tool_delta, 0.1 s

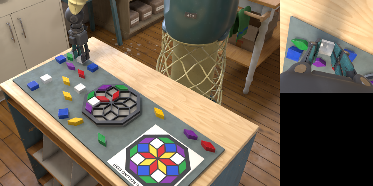R -307 936 1355, 1 100 1, 80 0 -60, 40. Base. Camera 987, -1 66 75, 100 1 0

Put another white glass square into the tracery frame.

R495512477500500501493 B500500500
